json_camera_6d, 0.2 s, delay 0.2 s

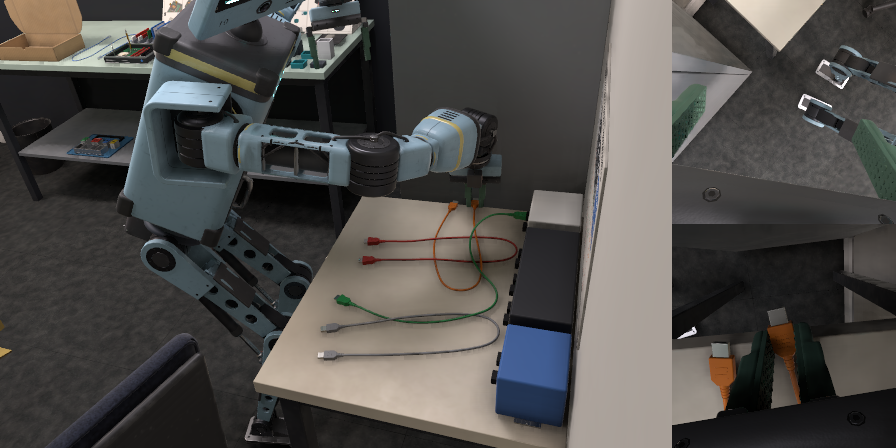R 326 -54 1439, 14 73 67, 97 5 -26, 17. L 14 -383 1430, 16 95 27, -98 19 -7, 110. Base. Camera 819, -11 -82 -56
{"right": {"position": [0.326, -0.054, 1.439], "rotation": [0.218, -0.683, 0.697, 0.965, 0.046, -0.257], "gripper": 0.017}, "left": {"position": [0.014, -0.383, 1.430], "rotation": [0.121, 0.248, -0.961, -0.979, 0.191, -0.074], "gripper": 0.110}, "base": [0.000, 0.000, 0.000]}

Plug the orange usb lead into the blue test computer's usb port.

{"right": {"position": [0.310, -0.062, 1.411], "rotation": [0.235, -0.681, 0.694, 0.961, 0.056, -0.271], "gripper": 0.000}, "left": {"position": [0.015, -0.383, 1.430], "rotation": [0.121, 0.248, -0.961, -0.979, 0.190, -0.074], "gripper": 0.110}, "base": [0.000, 0.000, 0.000]}
